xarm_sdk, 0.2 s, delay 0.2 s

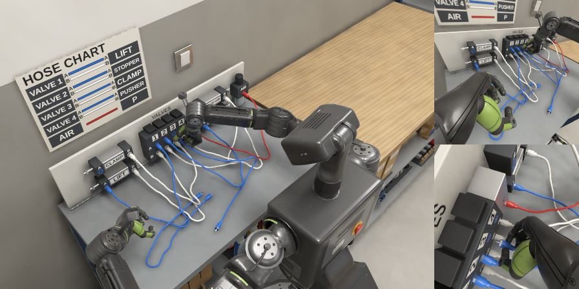R 654 23 97, 44 55 -71, 2 -80 -60, 3, tips 18 34 106, 18 58 107, 6 45 62, -10 43 56, -22 42 50. L 361 344 180, -16 -65 -74, -97 25 -1, 14, tips 17 -27 106, 17 -68 108, 6 -43 74, -10 -40 66, -22 -40 59. Base. Camera -284 616 1147, 55 -46 -70, -67 -74 -4
right.set_servo_cartesian([654.4, 22.8, 96.5, -139.8, -21.2, -15.5])
right.set_gripper_position(28)
right.move_thumb(17.9, 33.7, 106.2)
right.move_index(18.4, 58.4, 106.7)
right.move_middle(6.3, 45.3, 62.3)
right.move_ring(-10.0, 43.0, 55.7)
right.move_little(-22.0, 41.9, 50.4)
left.set_servo_cartesian([360.9, 344.4, 180.5, -179.5, -42.0, -104.7])
left.set_gripper_position(124)
left.move_thumb(17.2, -26.5, 106.1)
left.move_index(17.2, -67.6, 107.9)
left.move_middle(6.4, -43.5, 73.9)
left.move_ring(-9.7, -39.8, 66.2)
left.move_little(-21.8, -39.6, 59.3)
base.move(0.0, 0.0, 0.0)

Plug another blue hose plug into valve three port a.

right.set_servo_cartesian([658.2, 22.4, 97.1, -140.3, -19.7, -13.6])
right.set_gripper_position(0)
right.move_thumb(19.2, 40.1, 102.8)
right.move_index(19.5, 51.6, 102.9)
right.move_middle(6.3, 45.4, 62.2)
right.move_ring(-10.4, 42.3, 56.0)
right.move_little(-21.5, 41.5, 50.7)
left.set_gripper_position(127)
left.move_index(17.6, -68.1, 107.8)
left.move_middle(6.4, -43.5, 74.1)
left.move_ring(-9.7, -40.0, 65.5)
left.move_little(-21.6, -39.6, 59.4)
